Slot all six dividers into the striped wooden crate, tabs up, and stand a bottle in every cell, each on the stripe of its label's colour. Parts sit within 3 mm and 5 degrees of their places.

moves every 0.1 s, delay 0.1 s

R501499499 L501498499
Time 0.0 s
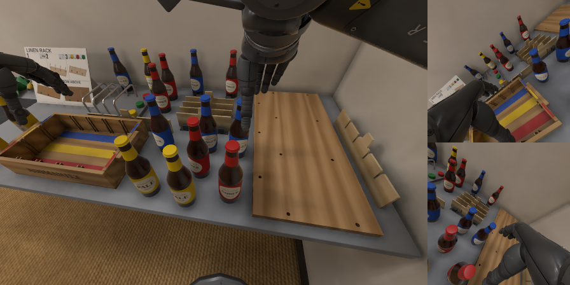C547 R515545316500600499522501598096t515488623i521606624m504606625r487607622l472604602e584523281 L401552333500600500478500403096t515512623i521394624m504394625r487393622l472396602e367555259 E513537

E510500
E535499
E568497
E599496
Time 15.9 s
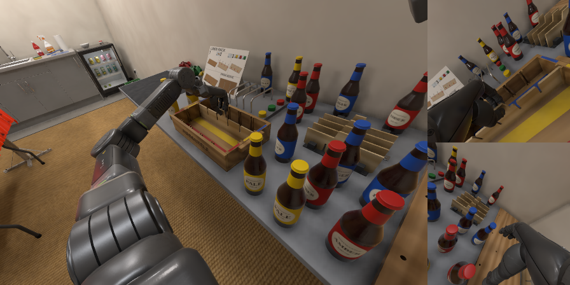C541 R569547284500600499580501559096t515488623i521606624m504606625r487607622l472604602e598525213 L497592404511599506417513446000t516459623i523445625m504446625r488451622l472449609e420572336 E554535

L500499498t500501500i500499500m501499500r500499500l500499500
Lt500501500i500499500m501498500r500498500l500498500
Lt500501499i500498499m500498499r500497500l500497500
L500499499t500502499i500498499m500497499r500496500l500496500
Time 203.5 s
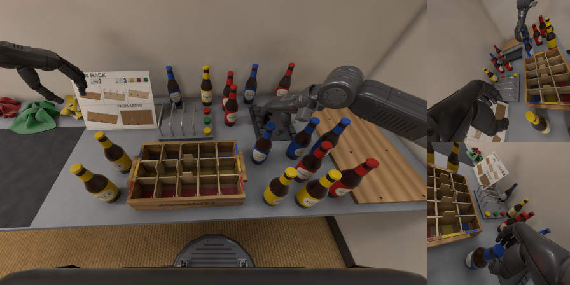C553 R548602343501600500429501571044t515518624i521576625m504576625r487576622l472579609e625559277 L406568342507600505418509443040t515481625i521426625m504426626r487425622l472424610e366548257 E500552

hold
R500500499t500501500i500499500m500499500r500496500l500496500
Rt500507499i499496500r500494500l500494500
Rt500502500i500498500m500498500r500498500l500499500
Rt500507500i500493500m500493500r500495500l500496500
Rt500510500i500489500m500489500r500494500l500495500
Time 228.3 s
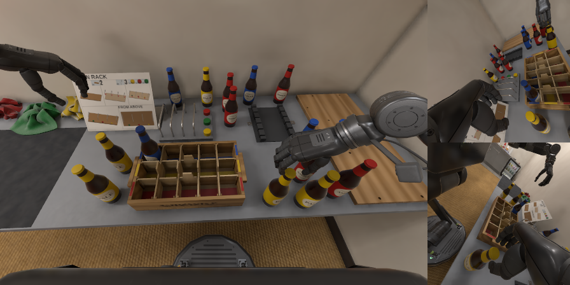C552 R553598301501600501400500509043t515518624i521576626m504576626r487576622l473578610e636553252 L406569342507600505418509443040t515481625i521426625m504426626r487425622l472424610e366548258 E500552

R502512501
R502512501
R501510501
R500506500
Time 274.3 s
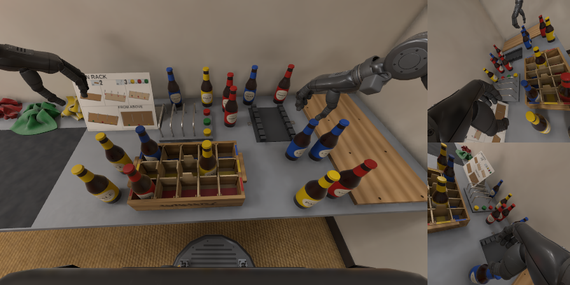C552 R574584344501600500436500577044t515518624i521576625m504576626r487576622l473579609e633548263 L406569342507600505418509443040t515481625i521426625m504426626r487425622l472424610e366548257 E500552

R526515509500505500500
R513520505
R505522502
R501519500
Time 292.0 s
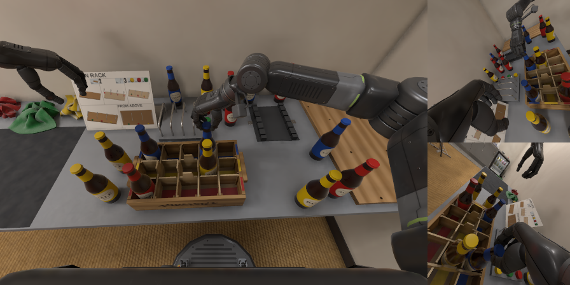C553 R495599341497600505402496518019t515531624i521564626m505565625r487560622l472562609e593552307 L406568341507600505418509443040t515481625i521426625m504426626r487425622l472424610e366548257 E500552

R500500499
R501501499
hold
R502500498
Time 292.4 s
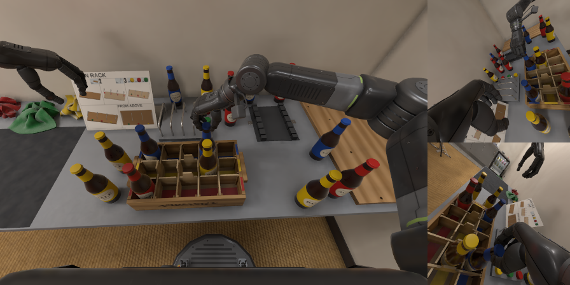C553 R495599341497600505402496518019t515531624i521564626m505565625r487560622l472562609e593553307 L406568341507600505418509443040t515481625i521426625m504426626r487425622l472424610e366548257 E500552

hold
hold
R502500499
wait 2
R501502499t501507498i500495498m500497499
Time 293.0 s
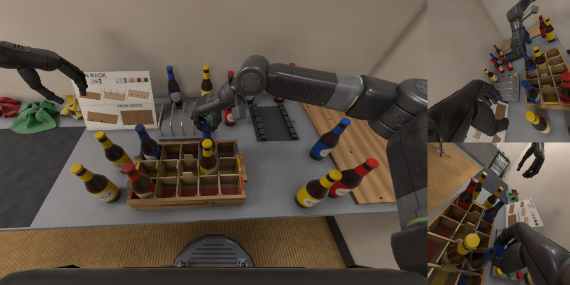C553 R495600341497600505402496518019t515531624i521564625m505565625r487560622l472562609e593553307 L406568342507600505418509443040t515481625i521426625m504426626r487425622l472424610e366548257 E500552

Rt500499500i500499500m500499500
Ri500501500m500501500r500501500l500501500
Rt500499500i500502500m500502500r500502500l500502500
Rt500498500i500502500m500503500r500503500l500503500
Rt500497500i500503500m500503500r500504500l500504500
Rt500491500i499508500m500509500r500509500l500513500
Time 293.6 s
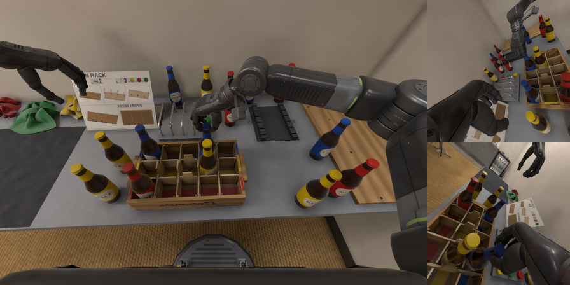C553 R495600341497600505402496518024t515528625i522567626m504567625r487561622l472563609e593553307 L406568342507600505418509443040t515481625i521426625m504426626r487425622l472424610e366548257 E500552

Rt500491500i499510500r500513500l500513500
Ri500507500m500505501r500509500
Ri500502500r500506500
hold
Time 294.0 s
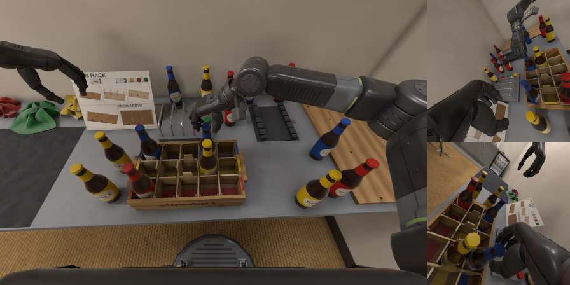C553 R495600341497600505402496518041t515520625i521576626m504576625r487573622l472577609e593553307 L406568342507600505418509443040t515481625i521426625m504426626r487425622l472424610e366548257 E500552

hold
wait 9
R501493499
R501488499
R501481499
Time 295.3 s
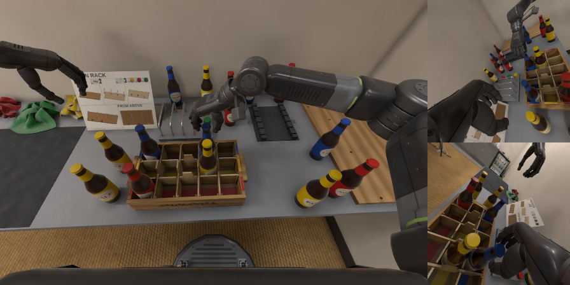C553 R495600341497600505402496518042t515519625i521576626m504575626r487575622l472577609e593553307 L406568342507600505418509443040t515481625i521426625m504426626r487425622l472424610e366548257 E500552

R502477499
R503474499
R506475499
R514476500500503500500e508485495
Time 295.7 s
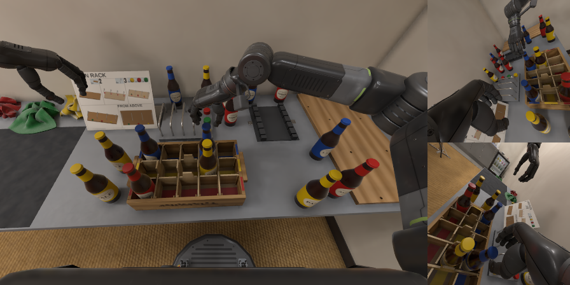C553 R496592341497600505402496518042t515519625i521576626m504575626r487575622l472577609e593549307 L406568342507600505418509443040t515481625i521426625m504426626r487425622l472424610e366548257 E500552

R525479501500506500500
R539486501499509500500
R549494501499512500500
R554497502499513500500
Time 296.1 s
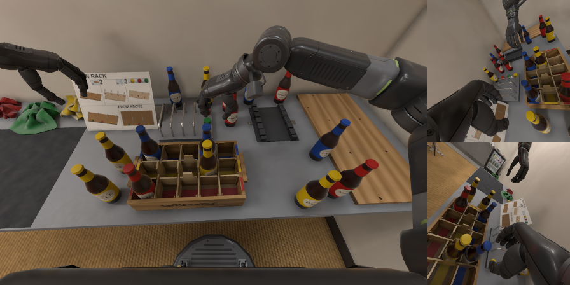C553 R504585342498600505403496525042t515519625i521576626m504575626r487575622l472577609e600546303 L406569342507600505418509443040t515481625i521426625m504426626r487425622l472424610e366548257 E500552

R555498502499513500500r500501500l500501500e536498470
R555498502499512500500
R555498502499512499500
R555500502499512499500
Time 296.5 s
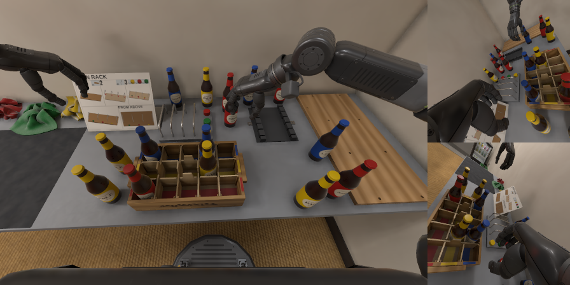C552 R525585343498600505409496541042t515518625i521576626m504575626r487576622l472578609e614547292 L406570342507600505418509443040t515481625i521426625m504426626r487425622l472424610e366548257 E500552

R555499502499513500500
R555499503499513500500
R554499503499513500500t500499500m500501500
R554499503499512499500
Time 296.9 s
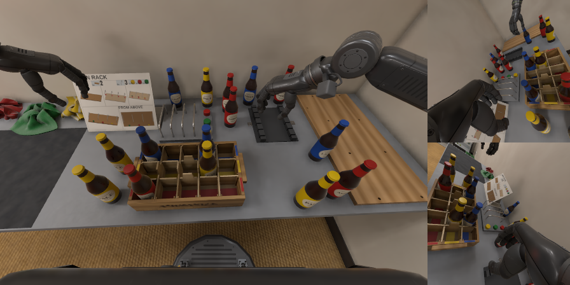C552 R546585344499600503417497556042t515518625i521576626m504575626r487576622l472578609e625548279 L406570342507600505418509443040t515481625i521426625m504426626r487425622l472424610e366549257 E500552

R555499502499512499500
R555498503499512500500
R555498503499513500500
R554498504500513500500
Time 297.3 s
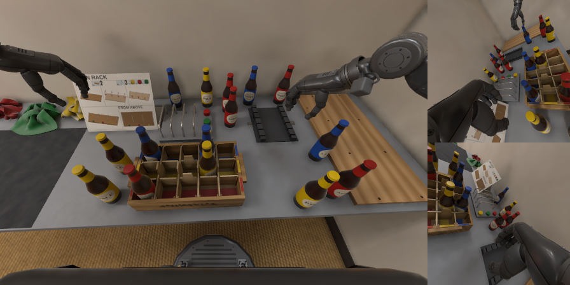C552 R568585345500600502428498569043t515518625i521576626m504576626r487576622l472578609e631549267 L406570342507600505418509443040t515481625i521426625m504426626r487425622l472424610e366549257 E500552

R554498503500513499500
R554499503499513499500
R554500503499513499500
R553501503499513500500
